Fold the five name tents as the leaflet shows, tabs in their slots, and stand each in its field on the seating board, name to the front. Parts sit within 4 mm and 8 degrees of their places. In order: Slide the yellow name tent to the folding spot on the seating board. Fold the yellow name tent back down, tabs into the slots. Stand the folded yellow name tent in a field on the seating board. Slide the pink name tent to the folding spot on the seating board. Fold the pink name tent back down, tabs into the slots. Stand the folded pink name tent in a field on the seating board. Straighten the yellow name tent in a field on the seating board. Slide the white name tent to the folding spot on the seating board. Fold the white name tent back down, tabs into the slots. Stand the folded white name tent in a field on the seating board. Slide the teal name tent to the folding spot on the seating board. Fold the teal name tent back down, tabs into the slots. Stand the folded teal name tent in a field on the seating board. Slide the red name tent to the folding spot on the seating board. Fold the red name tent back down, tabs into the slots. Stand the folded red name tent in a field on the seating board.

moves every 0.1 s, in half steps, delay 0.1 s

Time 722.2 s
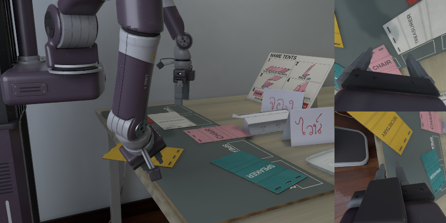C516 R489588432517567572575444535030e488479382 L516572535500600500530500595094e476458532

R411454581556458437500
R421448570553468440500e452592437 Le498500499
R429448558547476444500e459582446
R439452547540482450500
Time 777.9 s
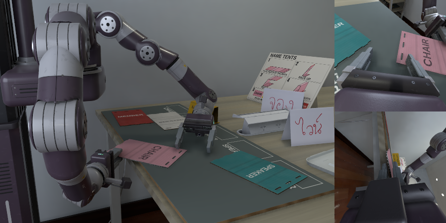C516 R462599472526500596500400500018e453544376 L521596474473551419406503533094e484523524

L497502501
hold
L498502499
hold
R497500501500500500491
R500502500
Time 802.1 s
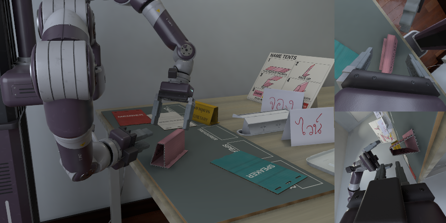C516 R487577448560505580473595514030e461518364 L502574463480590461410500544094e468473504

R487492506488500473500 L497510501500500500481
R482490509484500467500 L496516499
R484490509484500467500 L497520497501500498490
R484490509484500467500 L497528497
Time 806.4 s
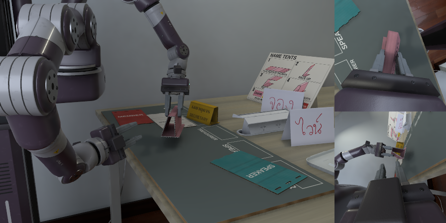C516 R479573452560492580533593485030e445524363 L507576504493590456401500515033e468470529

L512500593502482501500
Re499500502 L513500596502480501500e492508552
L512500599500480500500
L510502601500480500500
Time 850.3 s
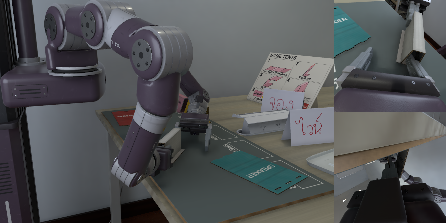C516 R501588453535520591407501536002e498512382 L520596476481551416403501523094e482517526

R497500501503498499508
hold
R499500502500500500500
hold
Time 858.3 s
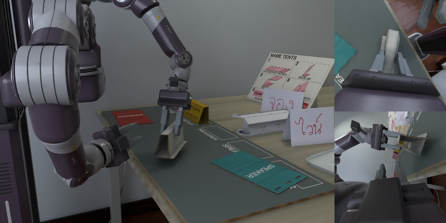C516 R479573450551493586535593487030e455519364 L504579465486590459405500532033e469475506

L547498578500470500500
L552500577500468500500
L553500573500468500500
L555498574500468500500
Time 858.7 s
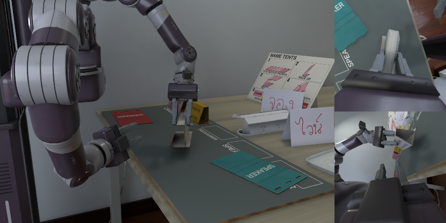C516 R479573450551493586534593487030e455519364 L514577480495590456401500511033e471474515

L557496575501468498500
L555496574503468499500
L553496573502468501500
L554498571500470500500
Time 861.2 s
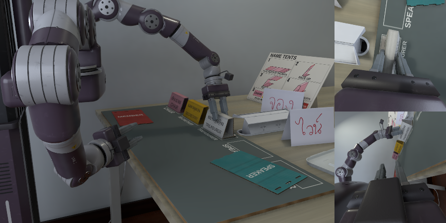C516 R479573450551493586534593487030e455519364 L552586522517590459407500462033e485497538

hold
hold
L497502501500500500513
hold
hold
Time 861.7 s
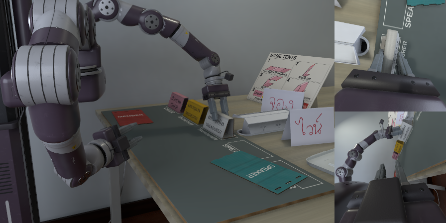C516 R479573450551493586534593487030e455519364 L552587522516590459407500462046e485497538

hold
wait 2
L498490499500500500505
L498478499500500500511
L500466500
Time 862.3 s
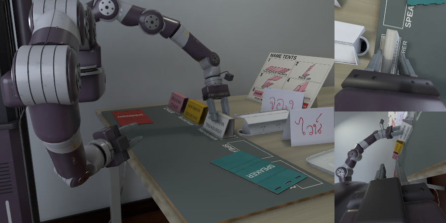C516 R479573450551493586534593487030e455519364 L552585522516590459407500462057e485495538

L500456500500500500505
L496444499
L488438498498502499505
L465450496490510499500
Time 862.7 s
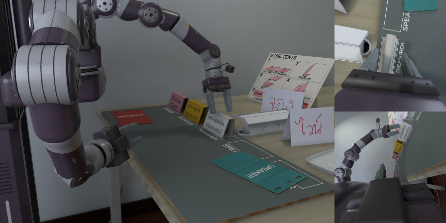C516 R479573450551493586534593487030e455519364 L553577522517590459408500462062e484489538

L443468493484518499506
Re499500502 L431480493480522497500e471480517
L429486492477524498505
L427488492475524498500
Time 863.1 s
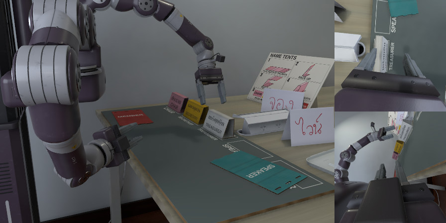C516 R479573450551493586535593487030e455519364 L541569520513584447403498474078e477480541

L429488492477524498505
L427488492477524498500
L427486492477524498506
L437488493479522499500
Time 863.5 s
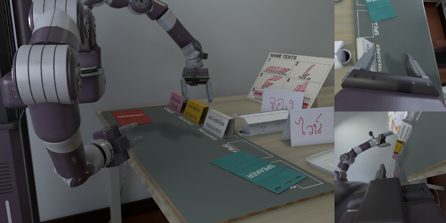C516 R479573450551493586534593487030e455519364 L528567519505576435401497489083e474478544

L449492495483518500505
L461494497487514500500
L470494500490510499500
L483496500
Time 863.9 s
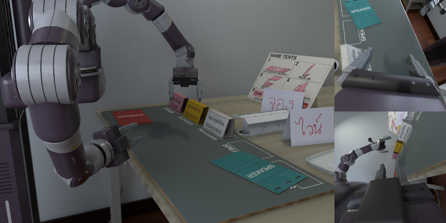C516 R479573450551493586534593487030e455519364 L517565517497567426400498502094e472478546

hold
hold
hold
L497498501 B500496500
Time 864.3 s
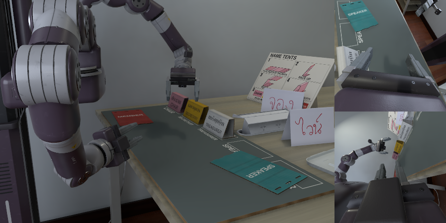C516 R479573450551493586534593487030e455519364 L515565517496565424400498504094e472478547

B501486501
R499500497 B501472502
B502458503
B503448504
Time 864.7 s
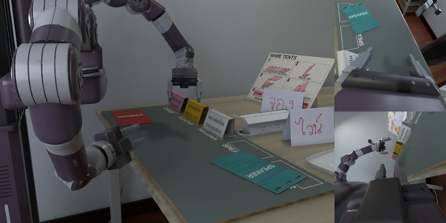C516 R482573444551493586535593487030e457519358 L517565511496565424400499504094e473478541

B503443504
B502441504
B502444504
B502451504
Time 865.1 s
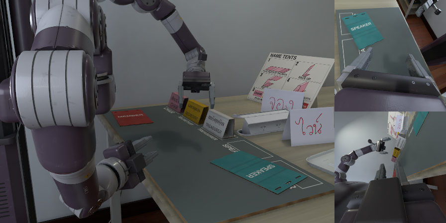C516 R492573421550493587535593488030e468519337 L527565489497565424400498503094e482478520

B502463503
B502477502
hold
hold
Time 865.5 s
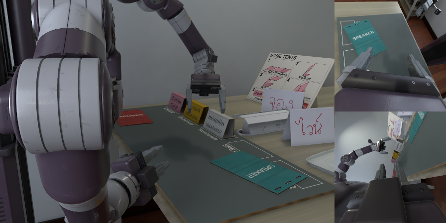C516 R498573409549493587535593488030e475519322 L532565476497565424400498502094e487478506

hold
hold
hold
hold
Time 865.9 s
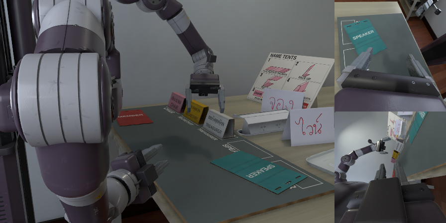C516 R497573410549493587535593488030e475519322 L532565477497565424400498502094e488478506

hold
hold
R501496504497496497503
R506496506496492494505
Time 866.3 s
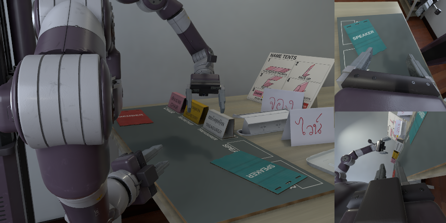C516 R497573409549493587535593488031e475519322 L532565477497565424400498502094e488478506

R512498508493488489500
R518500510490486486500
R521498514489482483500
R521496518486478480505
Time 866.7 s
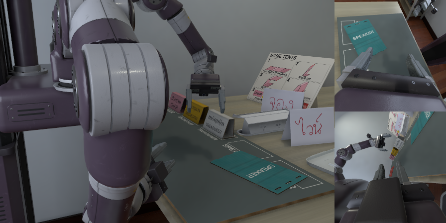C516 R501573411539495592544589486035e488517325 L532565477497565424400498502094e488478506

R525498519486476478500
R525500519487476476500
R526500517484478478500
R529498514484478478505
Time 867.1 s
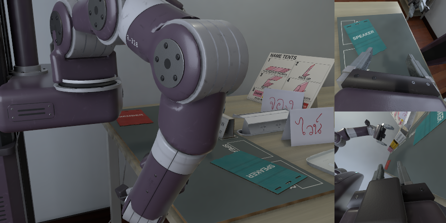C516 R507573415521500598560579487040e509511336 L532565477497565424400498502094e488478506

R527498514486476478500
R526500515486476478500
R525498515486478478500
R525498513484478478505
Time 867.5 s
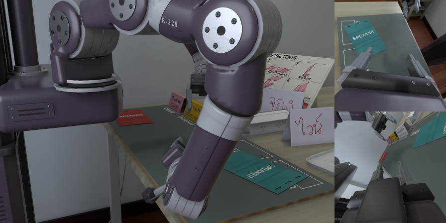C516 R513573418504508600574567491045e523502348 L532565477497565424400498502094e487478506

R528498512484476478500
R527498514486476478500
R527500514486476478500
R527502514484476478504
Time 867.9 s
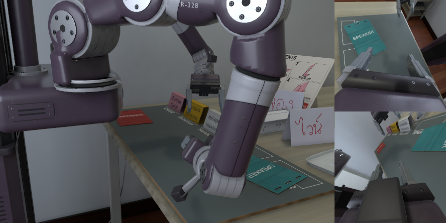C516 R519573421489520597584554499050e530494360 L532565477497565424400498502094e487478506

R528502512484476478500
R528500510486478478503
R532500511486478478500
R538504513484476478500
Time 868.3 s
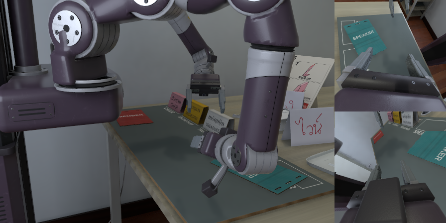C516 R526573423476533591591540510057e534486370 L532565477497565424400498502094e487478506

R549506511484476478500
R559508506486476478505
R566510506486476478500
R568510506484478478500
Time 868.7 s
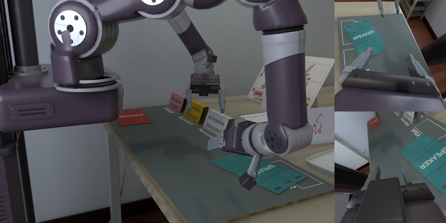C516 R537575425466547582594527523062e536482380 L532565477497565424400498502094e487478506

R568510506485478476500
R568510505487476476504
R571510503484476478500
R571512501484478478503
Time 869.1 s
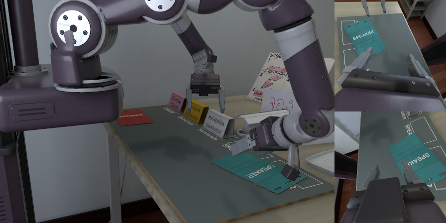C516 R555578426461563567591513540066e539484390 L532565477497565424400498502094e487478506

R571510503484478478500
R570510505484476478500
R570512505485476476500
R567520502487478476505
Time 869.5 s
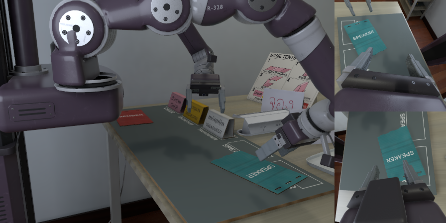C516 R568580427461574554585506553069e540489395 L532565477497565424400498502094e487478506

R548536502491484484500
R527550503494492492500
R513550500498496495500
R503538499
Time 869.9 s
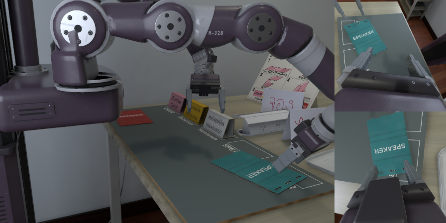C516 R578588427463581545579501562074e542502399 L532565477497565424400498502094e487478506

R498520499499502497500
R498506499499502497505
hold
hold
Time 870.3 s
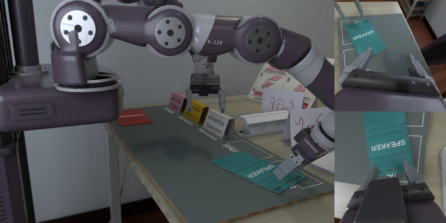C516 R579592427464582545579501562079e541507399 L532565477497565424400498502094e487478506

R496498501500500500497
hold
hold
hold
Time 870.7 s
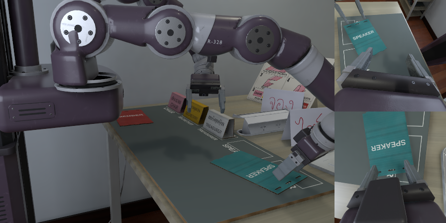C516 R578592427464582545579501562076e541507399 L532565477497565424400498502094e487478506

hold
hold
R496496499
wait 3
R498500499
R496502499
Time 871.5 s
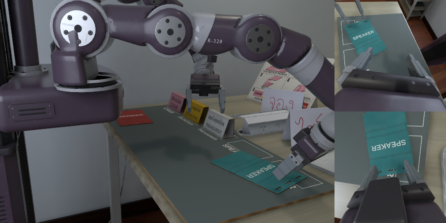C516 R578592427464582545579501562076e541507399 L532565477497565424400498502094e487478506

R496504501
R495508502
R495512502
R495516502
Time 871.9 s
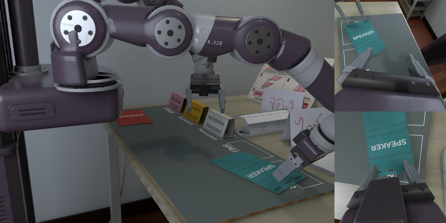C516 R578593427464582545579501562076e541508399 L532565477497565424400498502094e487478506

R497514501
R497510501
R497508501
R497504501
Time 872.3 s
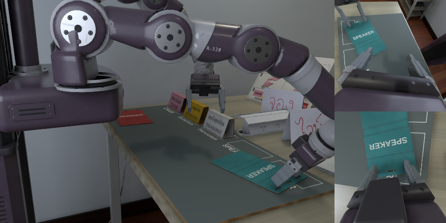C516 R578597427464582545579501562076e541511399 L532565477497565424400498502094e487478506

hold
R496502501
hold
hold
R496504499
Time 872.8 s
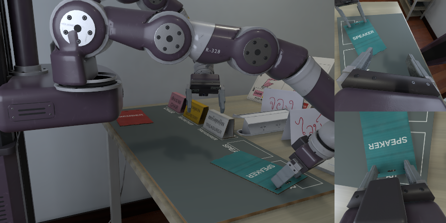C516 R578597427464582545579500562076e541512399 L532565477497565424400498502094e487478506

R496506501
R487506500500498500500
R475504500499496502500
R462504500499494502500
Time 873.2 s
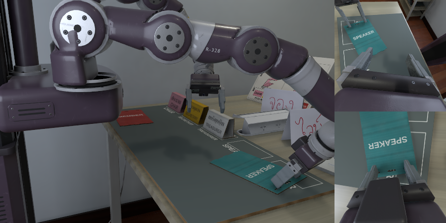C516 R577597427464582545578500563076e541510399 L532565477497565424400498502094e487478506

R452504498499492502500
R442506495499490502500
R434504494499486504500
R431504493499486502500
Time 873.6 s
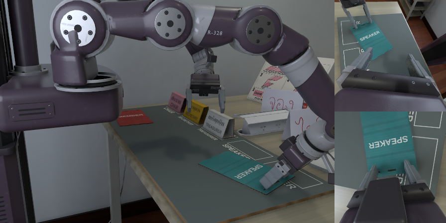C516 R569598426462582543574500567076e541503399 L532565477497565424400498502094e487478506

R431502491499486502500
R432504489499486502500
R433504492499484502500
R430506495497482501500
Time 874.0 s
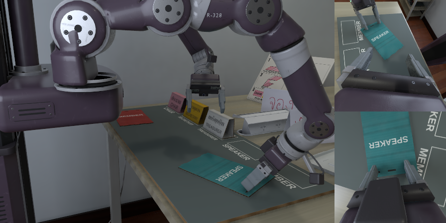C516 R556597425458582539568499574077e541494399 L532565477497565424400498502094e487478506

R427508498499482502500
R428508500499480504500
R428506500499480504500
R429504503499478504500
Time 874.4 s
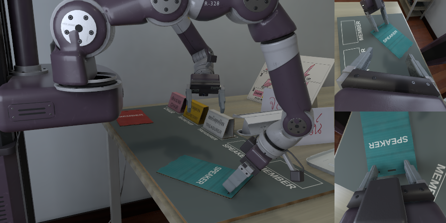C516 R543597424454582533557499582076e539488402 L532565477497565424400498502094e487478506

R426504506499478504500
R427502504499478502500
R429502503497476503500
R502498501500500500500
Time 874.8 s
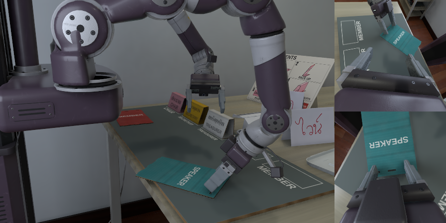C516 R532597425450582528548499588076e538485405 L532565477497565424400498502094e487478506

hold
R500498500
hold
hold
R496498501500498500500
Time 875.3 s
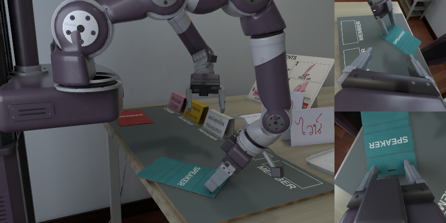C516 R532597425450582528548499588076e538485405 L532565477497565424400498502094e487478506

R491500501500496500500
R485498501498496499500
R479498499498494499500
R475500500498492499500
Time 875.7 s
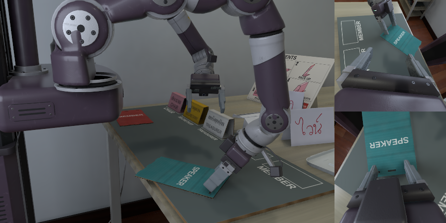C516 R530597425449582527546499589076e537484406 L532565477497565424400498502094e487478506

R470500502500490500500
R467500503500488500500
R468500502497490501500
R470500500497490501500
